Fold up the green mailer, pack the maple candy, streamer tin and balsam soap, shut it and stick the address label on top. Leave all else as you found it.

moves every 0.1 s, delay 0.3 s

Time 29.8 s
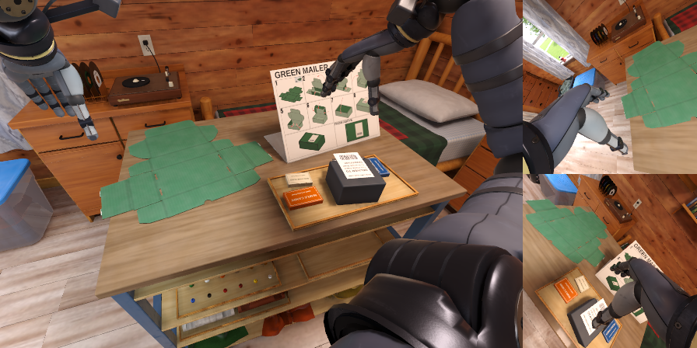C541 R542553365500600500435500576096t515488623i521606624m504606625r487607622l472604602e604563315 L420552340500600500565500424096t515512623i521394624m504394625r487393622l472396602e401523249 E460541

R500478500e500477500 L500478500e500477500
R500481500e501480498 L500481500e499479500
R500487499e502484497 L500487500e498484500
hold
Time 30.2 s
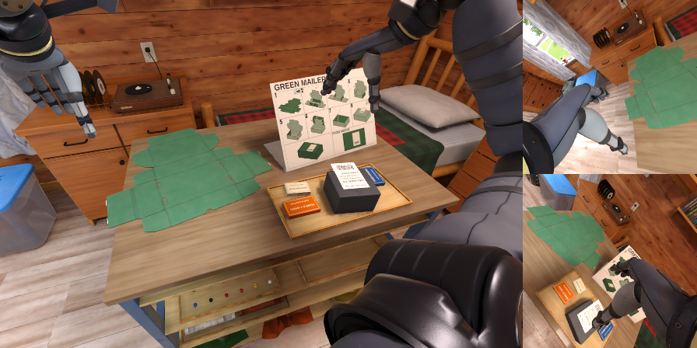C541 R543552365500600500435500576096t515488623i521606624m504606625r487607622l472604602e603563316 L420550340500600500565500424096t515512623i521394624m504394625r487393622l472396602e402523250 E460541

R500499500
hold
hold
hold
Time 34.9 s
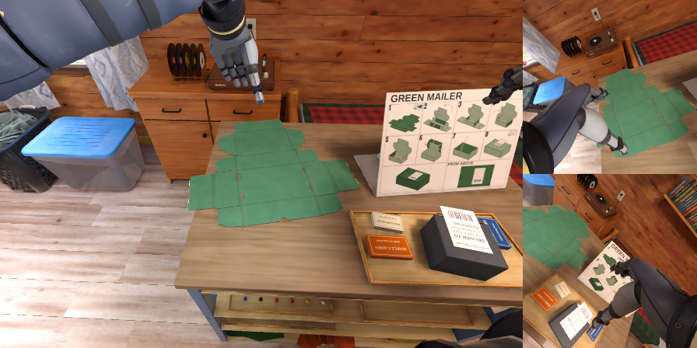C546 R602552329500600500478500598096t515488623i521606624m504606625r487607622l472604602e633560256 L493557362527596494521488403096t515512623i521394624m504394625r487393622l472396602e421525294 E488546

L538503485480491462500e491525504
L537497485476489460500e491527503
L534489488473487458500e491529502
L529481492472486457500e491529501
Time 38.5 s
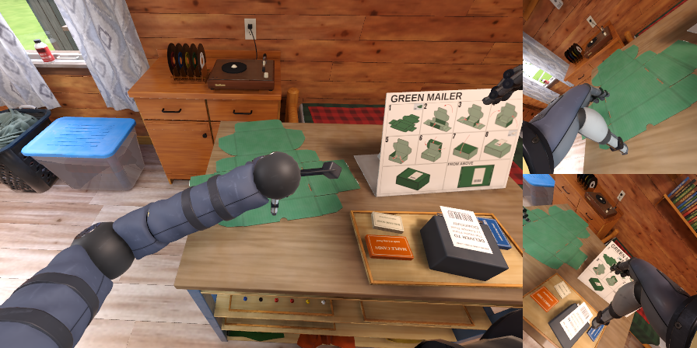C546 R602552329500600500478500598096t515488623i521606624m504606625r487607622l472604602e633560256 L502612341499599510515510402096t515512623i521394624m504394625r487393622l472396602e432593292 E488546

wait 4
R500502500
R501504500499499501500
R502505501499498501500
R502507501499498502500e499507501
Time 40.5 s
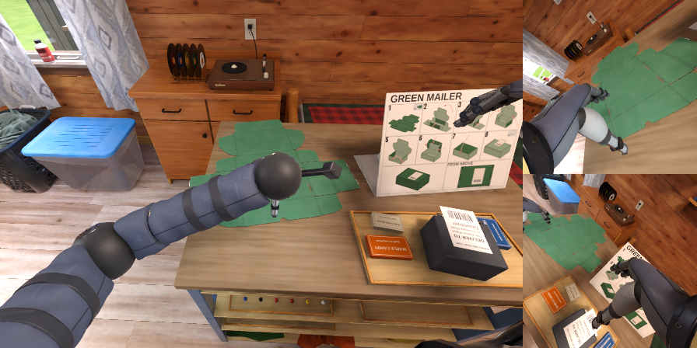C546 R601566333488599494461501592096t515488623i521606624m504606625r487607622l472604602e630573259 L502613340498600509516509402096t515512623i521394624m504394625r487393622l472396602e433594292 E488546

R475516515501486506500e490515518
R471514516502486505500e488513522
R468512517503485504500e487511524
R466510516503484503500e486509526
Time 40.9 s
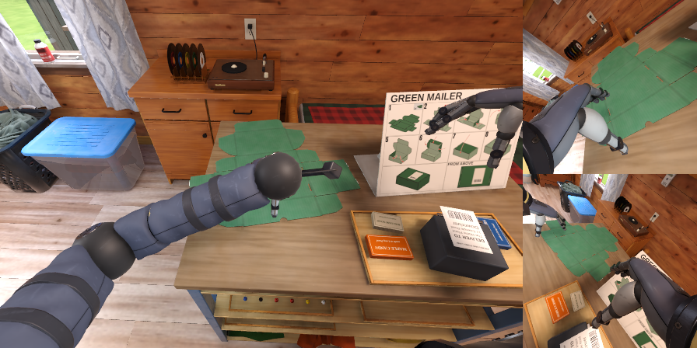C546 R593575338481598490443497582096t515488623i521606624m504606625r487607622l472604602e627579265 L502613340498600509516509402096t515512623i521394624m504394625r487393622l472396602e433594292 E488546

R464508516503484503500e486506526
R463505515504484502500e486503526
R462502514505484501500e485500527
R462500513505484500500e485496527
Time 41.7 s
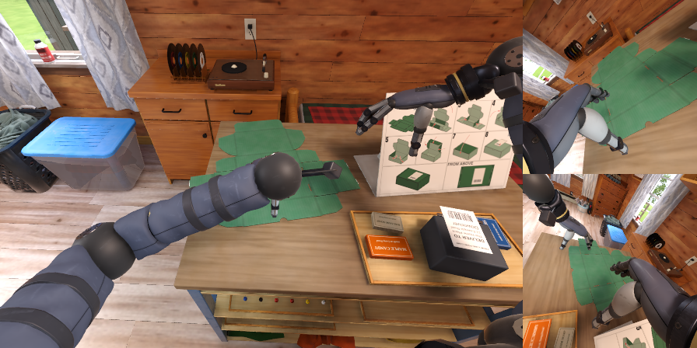C546 R564582352480597489413487547096t515488623i521606624m504606625r487607622l472604602e615583287 L502613340498600509516509402096t515512623i521394624m504394625r487393622l472396602e433594292 E488546

R472495506505488498500e489487518
R474494505505489497500e489487517
R478494505504491497500e490486515
R481495504504492497500e492487512
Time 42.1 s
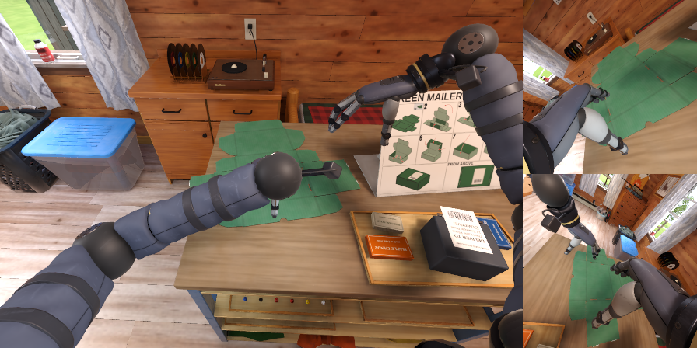C546 R551580355484598491405487528096t515488623i521606624m504606625r487607622l472604602e610579297 L502613340498600509516509402096t515512623i521394624m504394625r487393622l472396602e433594292 E488546

R484496503504493497500e494486510
R487496502503494497500e494488509
R489496502503495498500e495490507
R492497501502496499500e496493505
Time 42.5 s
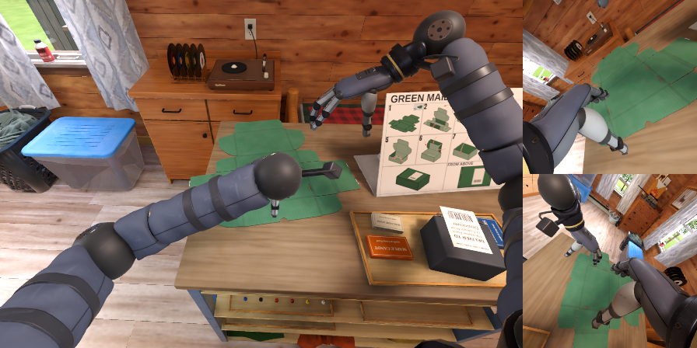C546 R541578358490599496401491511096t515488623i521606624m504606625r487607622l472604602e605573304 L502613340498600509516509402096t515512623i521394624m504394625r487393622l472396602e433594292 E488546

R495498501502497499500e498494503
R497498500e498496503
hold
R500500500500500500500
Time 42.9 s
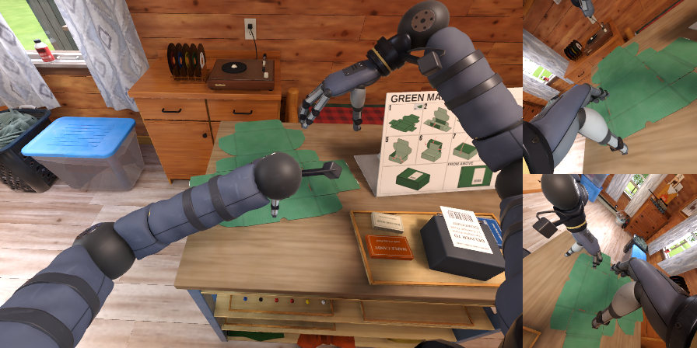C546 R536577359494600499400494503096t515488623i521606624m504606625r487607622l472604602e603569307 L502613340498600509516509402096t515512623i521394624m504394625r487393622l472396602e433594292 E488546

R500500500
hold
hold
hold
Lm500501500
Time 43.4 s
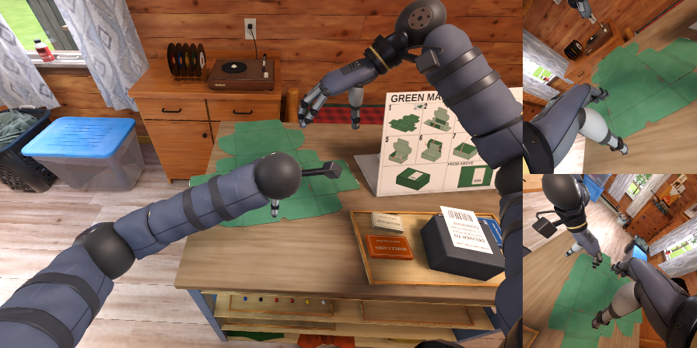C546 R535576359495600500400495502096t515488623i521606624m504606625r487607622l472604602e603568307 L502613340498600509516509402096t515512623i521394624m504394625r487393622l472396602e433594292 E488546

Li498500500m500512501r500507501l500501501
Li496500500m500543488r500533498l502518507
Li495500500m501557464r502561474l505549500
Lm502542455r502554453l507562474
Li498500500m502518467r504529453l505542454
Lm501504486r502506474l503515462
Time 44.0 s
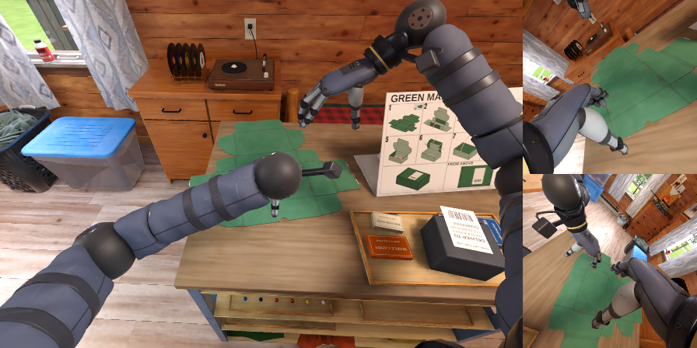C546 R535576359495600500400495502096t515488623i521606624m504606625r487607622l472604602e603568307 L502613340498600509516509402087t515512623i518395624m504426620r487417622l473408608e433594292 E488546

Lm500502493r500501491l500499482
Lm500501495r500500495l501499493
Rm500499500 Lr500499496
Ri498500500m500488501r500494501l500499500
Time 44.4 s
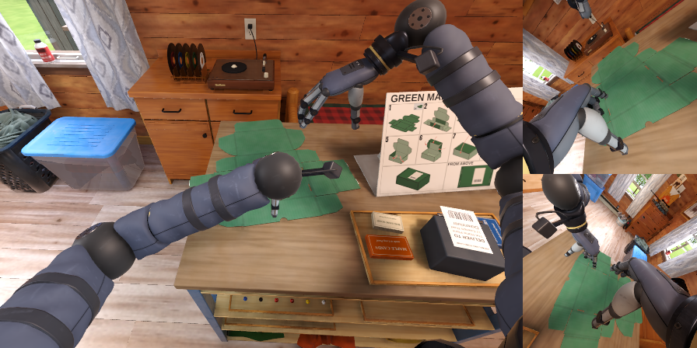C546 R535576359495600500400495502096t515488623i521606624m504606625r487607622l472604602e603568307 L502613340498600509516509402072t515512623i515395624m506456578r490460571l478462564e433594292 E488546

Ri496500500m500457488r500467498l502482507
Ri495500500m502442464r502439474l505451500
Rm502458455r502446453l507438474
Ri498500500m502482467r504471453l505458454
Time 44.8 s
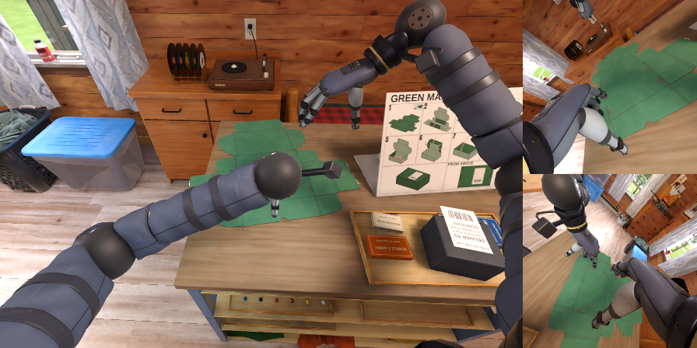C546 R535576359495600500400495502096t515488623i521606624m504603626r487605622l472604602e603568307 L502613340498600509516509402072t515512623i515394624m506457574r490460567l479461560e433594292 E488546

Rr502494474l503487462
Rm500498493r500499492l501500483
Rr500500495l501500494
R498506503500499500500m500500497r500500496l500500496 L500503500t500493502i500507502
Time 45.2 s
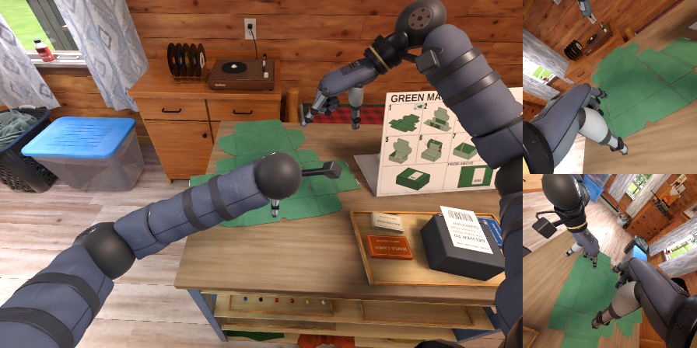C546 R535576359495600500400495502072t515488623i516605624m506544580r490540574l478538571e603568307 L502613340498600509516509402072t515512623i515394624m506457574r490460566l479461560e433594292 E488546

R493519508500498499500r500500498l500500498 L500508500t500488502i500511502
R488530513500497498500r500501499l500500499 L500513500t500489501i500512501
R487533514500497499500 L499515500t500490499i500511495
R487533514500497499500 L499515500t500492494i500510490
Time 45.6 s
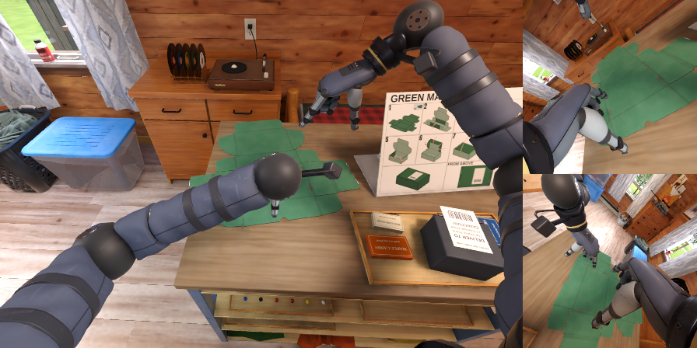C546 R535578360495600500400495501072t515488623i515606624m506543575r490540567l479539560e602568308 L502613340498600509516509402066t515509624i515399625m506457574r490460566l479461560e433594292 E488546

R488533514500497499500 L500514500t500490488i501512483
R488532514501497498500 L501514499t501489484i500505492
R488533514501498498500 L500515499t500495491i500503493
R487533514500498499500 L499515500t499497496i499500500
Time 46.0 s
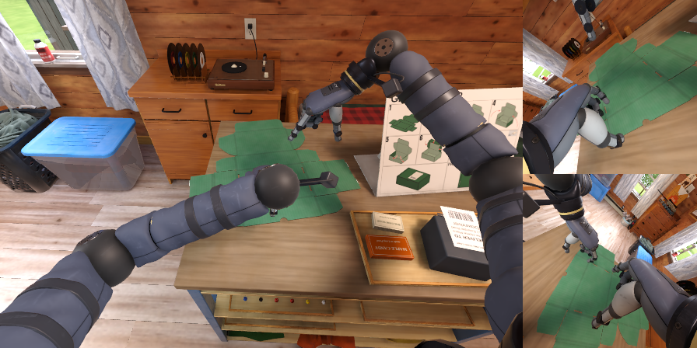C546 R529592366497600500400497496072t515488623i515606624m506544575r490540567l479539560e597573310 L502620340498600509516509402043t515494622i516416618m506457574r490460566l479461560e432597290 E488546

R487533514500497499500 L499514500499500499500t499497500i500504499m500500499r500500499l500500499
R487532514501497499500 L500514500t500499498i500501498m500499500r499500500l499500500
R488532514501497498500 L500514500500500500500t500498500i500503499m500499500r500500499l500500499
R488532514500497498500 L500515500t500494499i501506498m500500497r500500497l500499498e498502498
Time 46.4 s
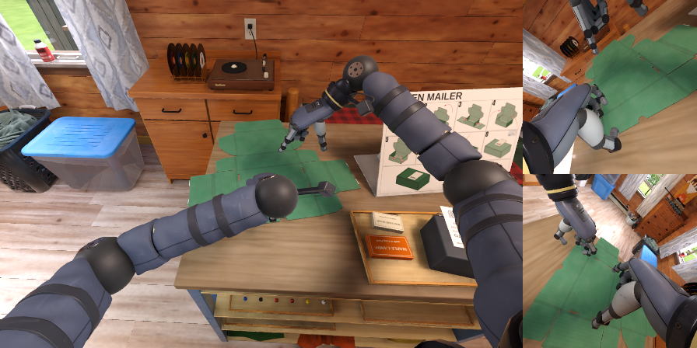C546 R524606372499600499400499492072t515488623i515606624m506544575r490540567l479539560e590578313 L502626340498600509516509402032t515486610i515421610m506457574r490460566l479461560e432599288 E488546

R488532514501497499500 L500515499t500500499i500500499m500501500r500501500l501500500
R487532514501497499500 L500514500t501501498i500497499r500500501l500500501
R487533514501497499500 L500514499m500500502
R490526511501498499500 L500511500
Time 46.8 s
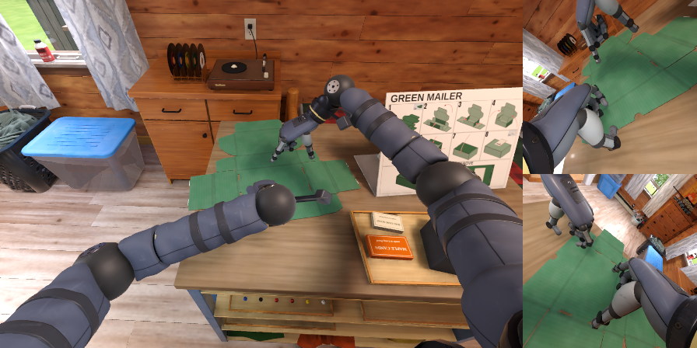C546 R520618377501600499401501488072t515488623i515606624m506544575r490540567l479539560e580581316 L502631340499600508516508402027t515483609i516425609m506456573r490460565l479461558e431602287 E488546

R495513506 L500506500
hold
R500499499500500500500
hold
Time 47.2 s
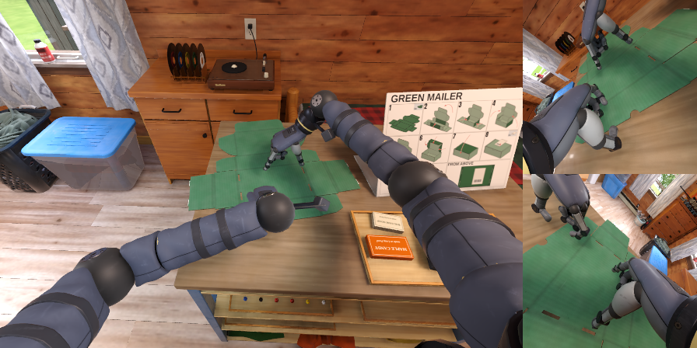C546 R515632383502600500401502484072t515488623i515606624m506544575r490540567l479539560e570584319 L503638340499600508516508402029t516484607i516422608m506457574r490460566l479461559e431603285 E488546

R500500500
hold
hold
R500514500 L500502500
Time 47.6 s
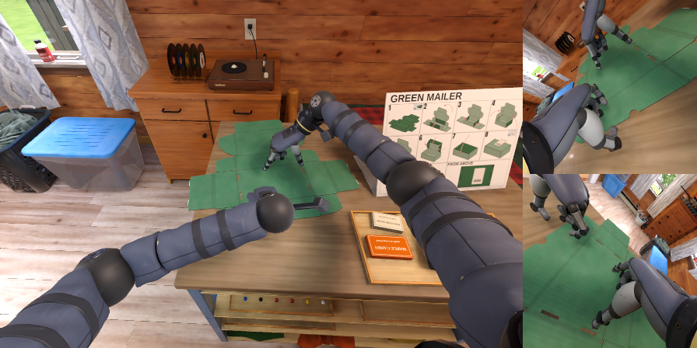C546 R514632383502600500401502484072t515488623i515606624m506544575r490540567l479539560e568584319 L502638340499600508516508402029t516484607i516422608m506456574r490460566l478461559e431604285 E487546

R500528501 L500504500
R500529501 L500505500
R500519501 L500504501
R501516499 L500504500
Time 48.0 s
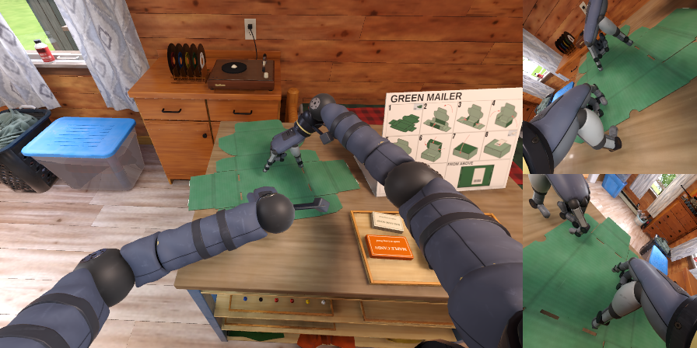C546 R514636384502600500401502484072t515488623i515606624m506544575r490540567l479539560e568584319 L503638340499600508516508402029t516484607i516422608m506456574r490460566l478461559e431604285 E488546

R500521499 L500505501
R500522500
hold
Rt501502501
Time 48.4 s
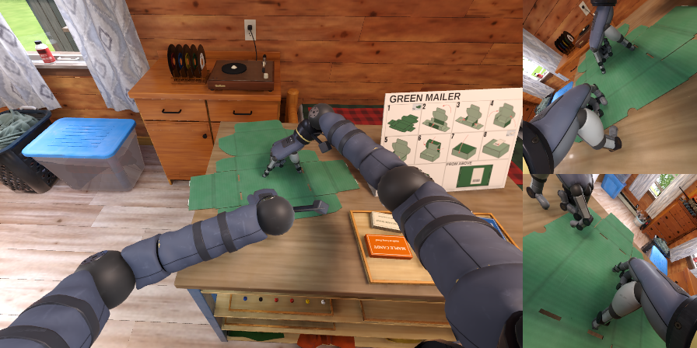C546 R514641385500600501401500484073t514487623i515606623m506544575r490540567l479539560e565587320 L503640341499600509516509402030t516484607i516422608m506456574r490460566l478461559e431605286 E488546

hold
Rt501503501
hold
Rt501504501 L499502505
L499503506
L499503507
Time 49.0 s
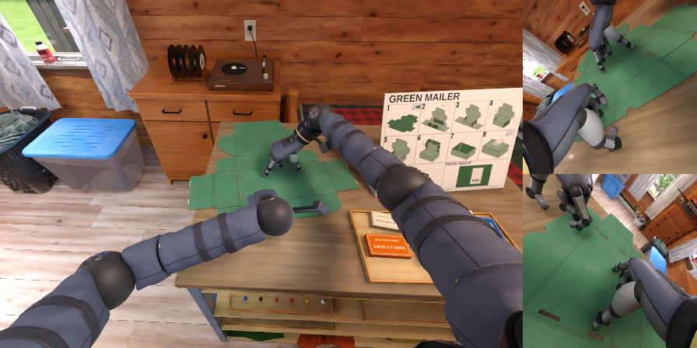C546 R514641385499600501401500484073t515486622i515605624m506544575r490540567l479539560e565587321 L503640341499600509516509402030t516484607i516422608m506456574r490460566l478461559e431605286 E488546

Rt501504502
R501522500499500496500
Rt501505502
hold
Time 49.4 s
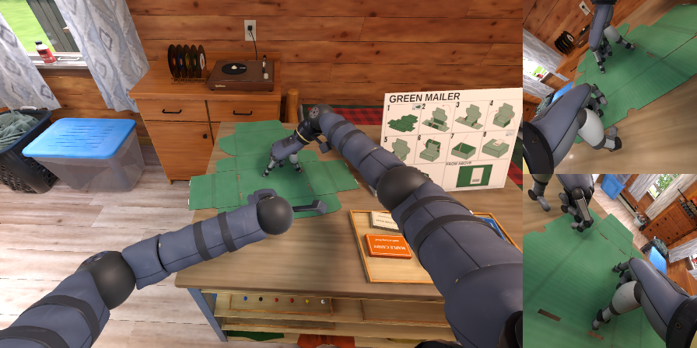C546 R514641385499600501401499484073t515487622i515605624m506544575r490540567l479539560e565587321 L502641342499600509516509402030t516484607i516422608m506456574r490460566l478461559e431605286 E488546

L499506505
R500521500t501506501 L499514506
Re499502499 L499516508
L499511509
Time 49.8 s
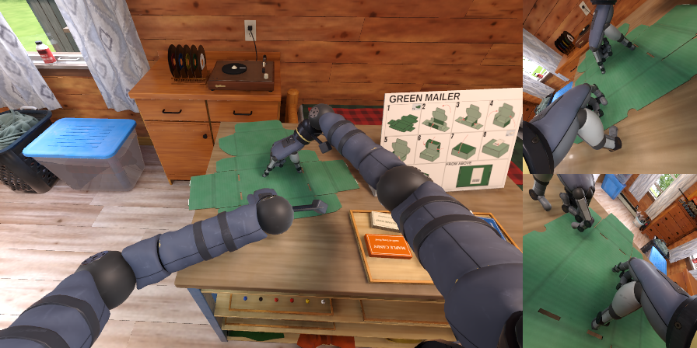C546 R514641385500600502401500483073t515487623i515606624m506544575r490540567l479539560e564587321 L502641342499600509516509402030t516484607i516422608m506456574r490460566l478461559e431605286 E488546

Rt501506502 L499506509t499500500
Rt501506502 L497506509
Rt501506502i500498501 L497506510t500501500
R500521500 L497506511
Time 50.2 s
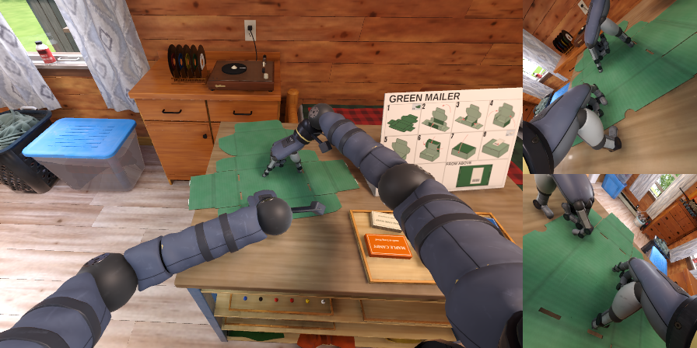C546 R514641386500600502401501483073t515487622i515607623m506544575r490540567l479539560e565586321 L502644344499600509516509402030t516484607i516422608m506456574r490460566l478461559e431606285 E488546

L497505511
Rt501507503 L497504511
Rt502508503i502499501 L497502511502499500500t501498499
L497500509504499501500t501497499
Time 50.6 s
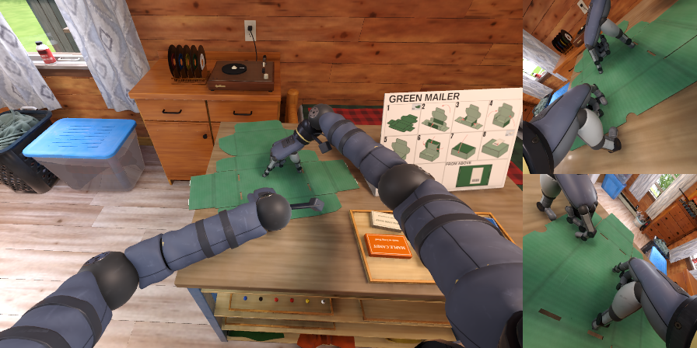C546 R514641386500600502401500483073t514486622i514606624m506544575r490540567l479539560e565586321 L502644346499600508516508402031t515486607i516422608m506456574r490460566l478461559e432605286 E488546

L498498508506500501500t501495499
L499498508507500501500t501495498e497497501
Rt502508502 L499498507508499501500t501494497
Ri502497501 L498497507508499501500t501493497
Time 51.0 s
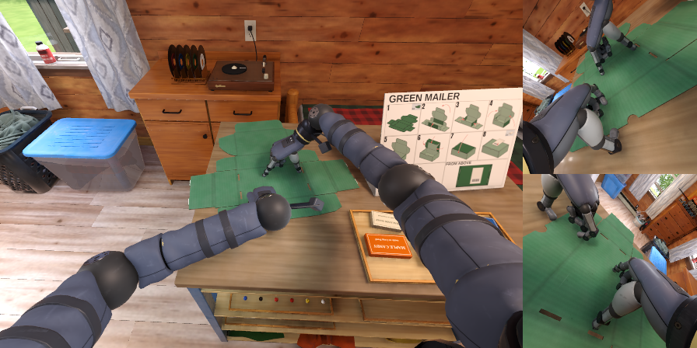C546 R514641386500600502401500484073t514487623i514606623m506544575r490540567l479539560e565586321 L502643347498599512516512402034t516488608i516422608m506456574r490460566l478461559e432605286 E488546

Rt503508503 L498498507508500501500t501493497
Ri503496502 L498498507509499502500t501494496
L499498507509499502500t501494496
Ri505495503 L499497507509499501500
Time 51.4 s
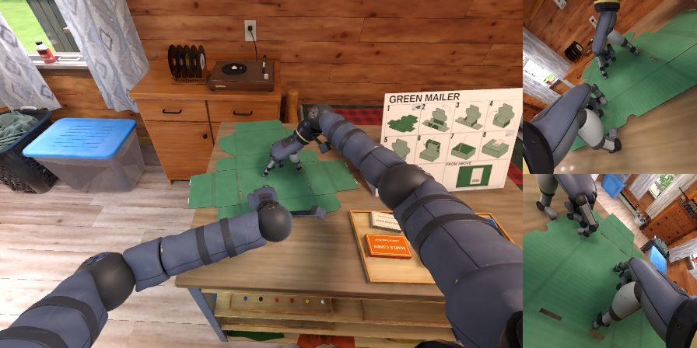C546 R514641386500600502401500484073t514487623i514607623m506544575r490540567l479539560e565586321 L502642347497597522515523404032t516486608i516422608m506456574r490460566l478461559e431605286 E488546

Rt504509503 L499497507511500501500
L499497507514500502500
Ri506494503 L499495508515499502500e500499501
L499491509513499502500
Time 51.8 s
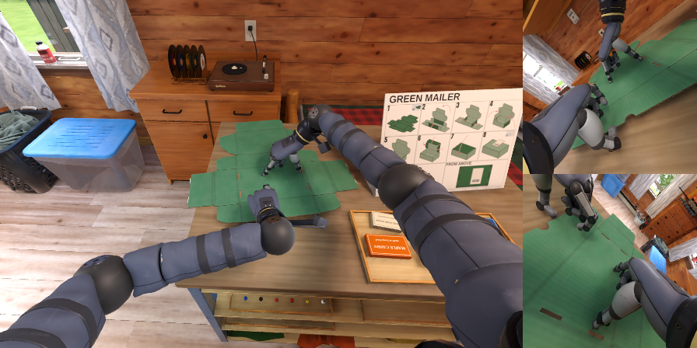C546 R514641386500600502401501484073t514487623i513607623m506544575r490540567l479539560e565586321 L502640347495594535515535408029t516483607i516422608m506456574r490460566l478461559e430606285 E488546

Ri507494503 L499488511510499501500t501497498
Rt504509503 L500490507505500501500t500503501
L499491505t499505502
Ri505493503
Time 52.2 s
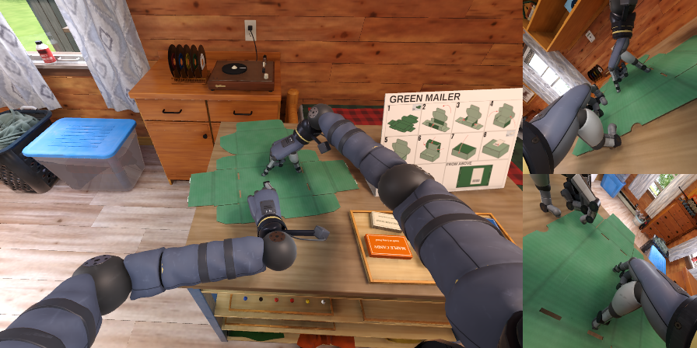C546 R514641386500600502401501485073t515487623i515607623m506544575r490540567l479539560e565586320 L501636348492585552514553416025t517479605i516422608m506456574r490460566l478461559e429606284 E488546

hold
Rt503510503 L500502503
hold
Rt502510503i505493503
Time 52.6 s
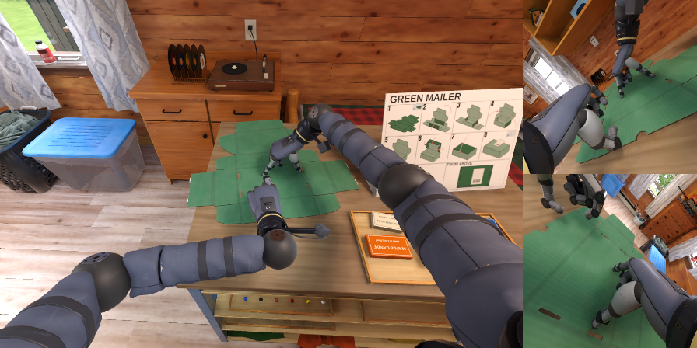C546 R514641386500600502401500485073t516487623i515607623m506544575r490540567l479539560e565586320 L501633349491583555513556418030t516484607i516422608m506456574r490460566l478461559e429605285 E488546

Ri505492503
L501502502
hold
Rt502511503
Ri505491503
hold
L500502502499500500500
Ri505490504 L500503499493500499500
L501505496486500498500
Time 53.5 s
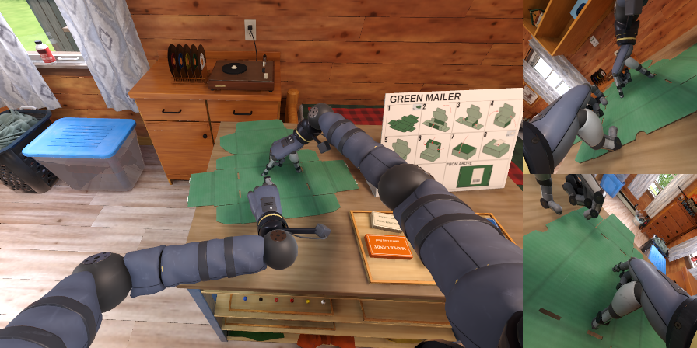C546 R514641386500600502401500485073t515487623i515607623m506544575r490540567l479539560e565586320 L502633349491583555513556418030t516484607i516422608m506456574r490460566l478461559e430605285 E488546

Ri505489504 L501506495483500497500
L501506494483500497500e501498502
L501507495483500497500
Rt502512503 L501508496483500497500
